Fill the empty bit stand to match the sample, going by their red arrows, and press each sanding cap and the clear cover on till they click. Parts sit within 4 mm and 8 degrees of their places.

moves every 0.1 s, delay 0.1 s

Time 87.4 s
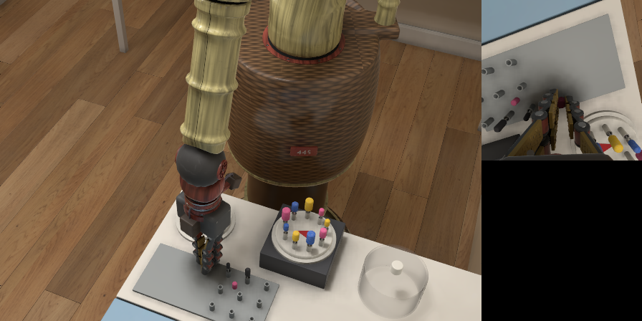C546 R489760430500600500422500563011e508595469

hold
hold
R500493501
R501486501
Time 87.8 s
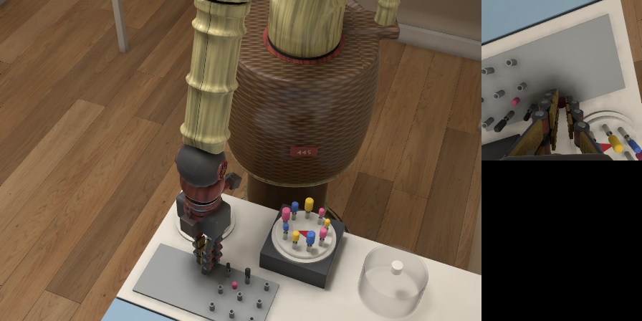C546 R489759430500600500422500563010e508595469

R504474499
R510466497
R523467491
R535476485
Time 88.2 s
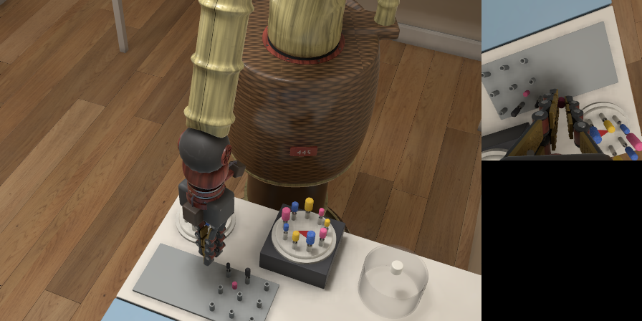C546 R493748428500600499422500563010e514586474

R540489482
R537497483
R527503489
R516503494
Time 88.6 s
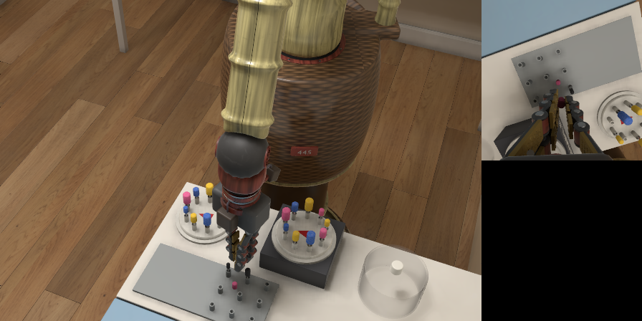C546 R508746421499600501422499563010e522586471

R507502499
hold
R500499501
hold
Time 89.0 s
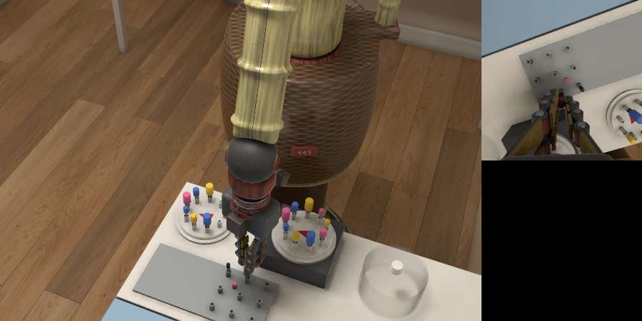C546 R509747420500600500422500563010e523586470

hold
hold
R500501501
R499503501
R500506501
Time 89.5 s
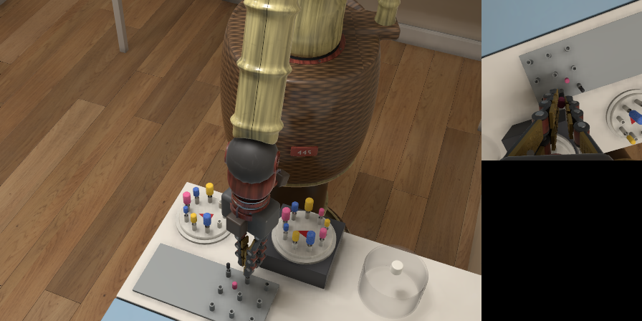C546 R509747420500600500422500563010e523587470

R500507501
R500507501
R500506501
R500505501
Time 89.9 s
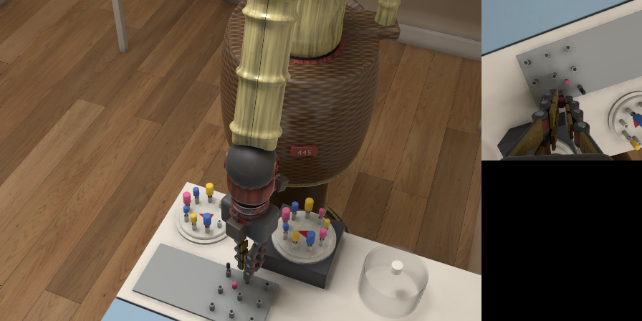C546 R509751420500600500422500563010e522589468

R501506501
R501508502
R501510503
R500509503
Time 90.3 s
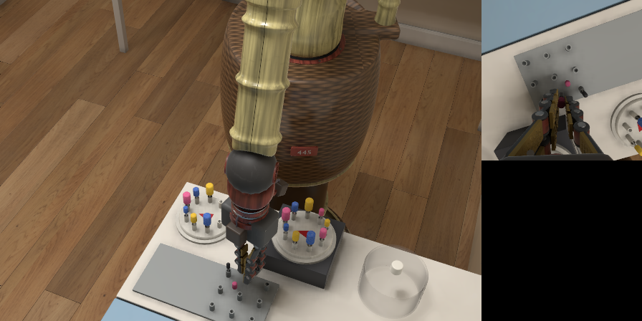C546 R509753420500600500422500563010e522591466

hold
hold
R501503502
R500497502
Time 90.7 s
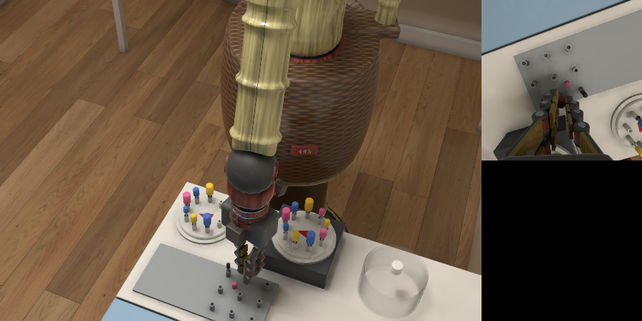C546 R509753420500600500422500563010e522591466

R500491502
R500483502
R500471503
R498464508
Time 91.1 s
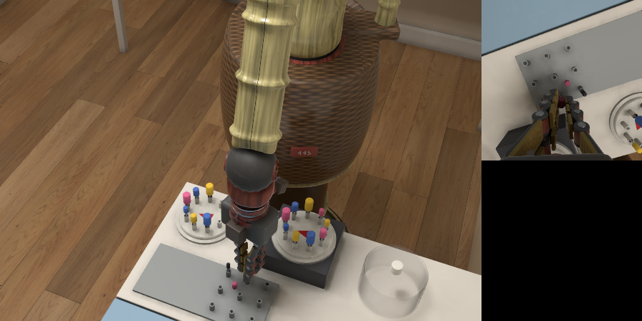C546 R509747421500600500422500563010e523586470

R490472522
R482489539
R478502549
R477506549
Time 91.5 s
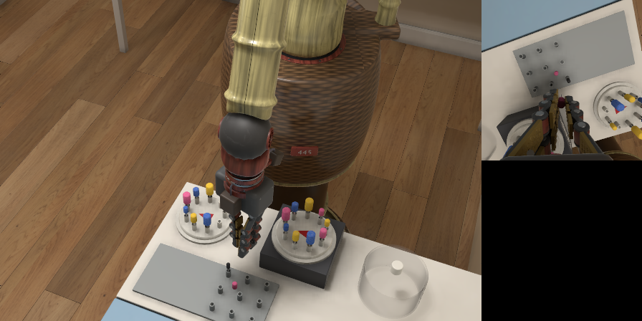C546 R504740432500600500422501563010e520579481

R479507546
R482507540
R488505530
R493502519
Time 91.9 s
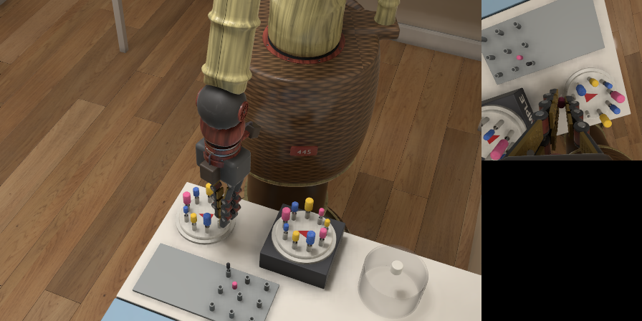C546 R497744450501600500422501563010e515578487

R497500509
hold
hold
hold
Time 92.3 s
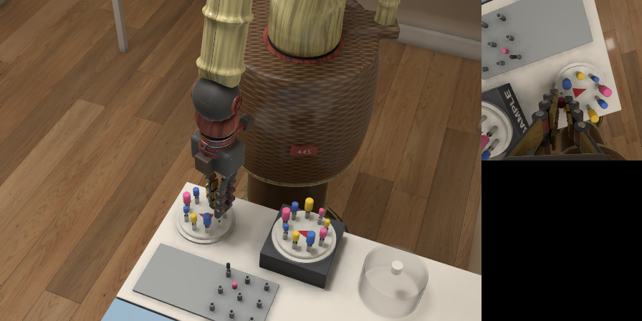C546 R495744453500600500422500563010e514578487

R500501501
R500504501
R500507501
R500508501
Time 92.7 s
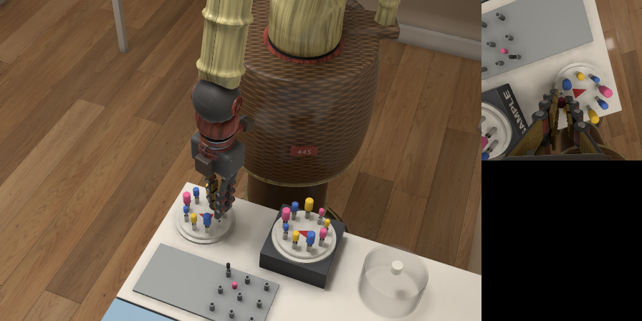C546 R495746453500600500422500563010e513580486

R500508501
R501508501
R501506501
R500504501500500501512
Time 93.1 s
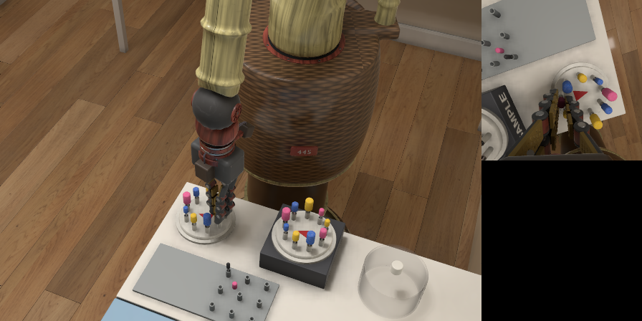C546 R495750453500600500422500563010e512583483

R500501501
R500499501500500500500
hold
hold
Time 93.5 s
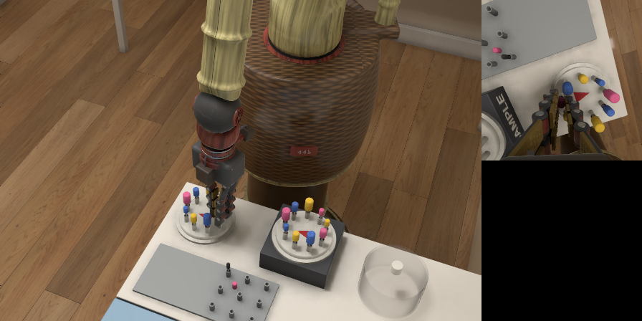C546 R495751453500600500422500563012e512583483

R501499501
hold
hold
hold
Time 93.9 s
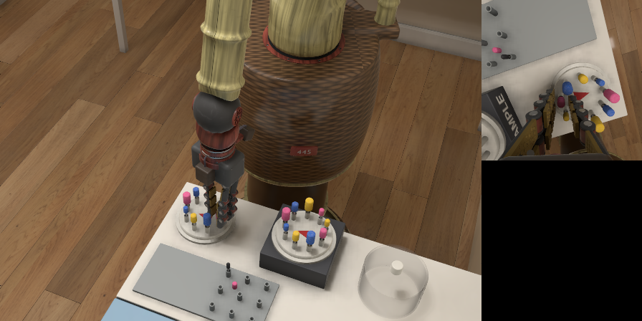C546 R495751453500600500422500563022e512583483

hold
R500492501
R501484500500500500517
R503473492500498500500
R506469482500496500500
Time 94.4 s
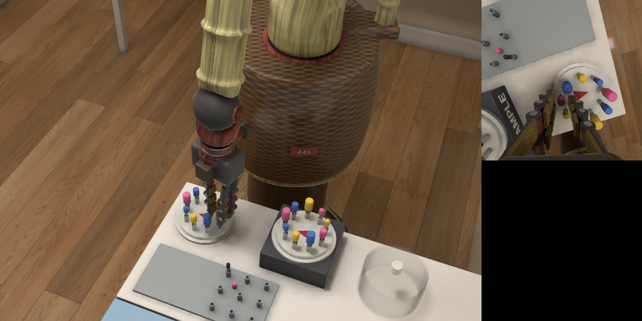C546 R495747452500600500422500563022e514579486

R511475466500493500500
R515488454500491500500
R517496447500489500500
R517499447500489500500
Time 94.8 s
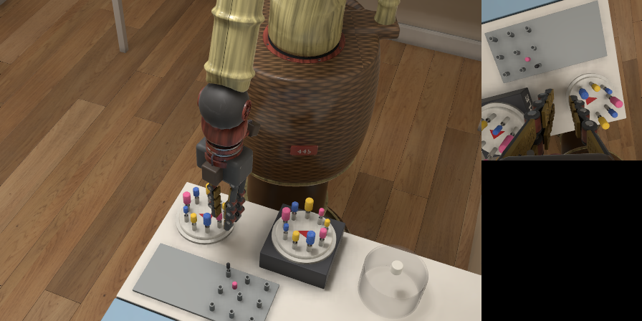C546 R500739437499600500416499554032e519579481

R515501455500490499500
R512503464499492499500
R508509477499495499500
R505515487499497500500
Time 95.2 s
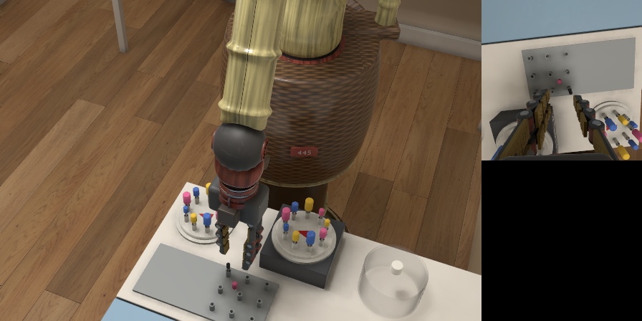C546 R505741417500600501409499541039e522584472

R502520496
R500521499
R500518501
R500513501
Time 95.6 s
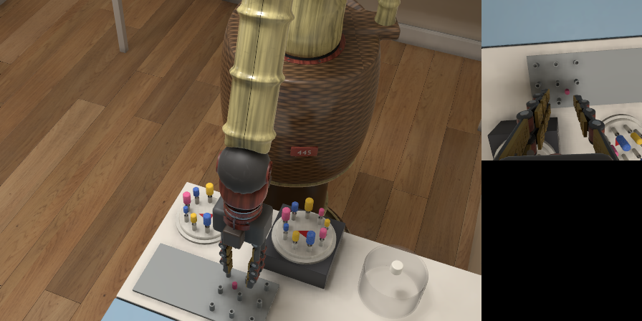C546 R506749416500600501409499541039e521590466

R500507502
hold
hold
hold
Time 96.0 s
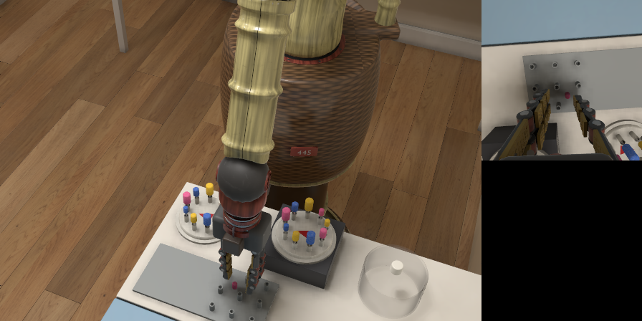C546 R506752416500600501409499541039e520592465

R500501501
R500506500
R500512501
R501515501
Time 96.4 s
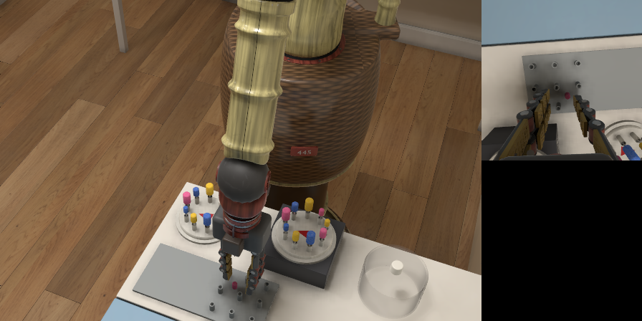C546 R506754416500600501409499541039e520594464

R501513501
R500508500499500500493
R502503501
R504501501500500500487
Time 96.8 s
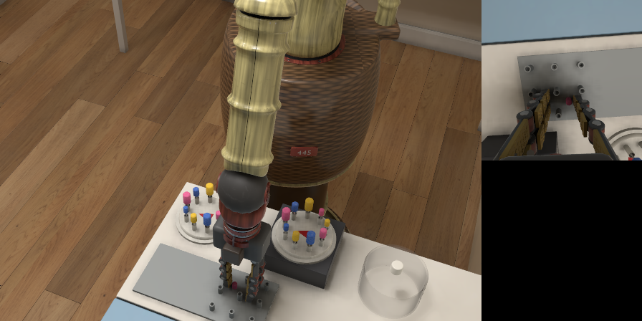C546 R506760416500600500409500541039e520597462

R505500499
R505499499500500500482
R505498499
R504498499499500500490
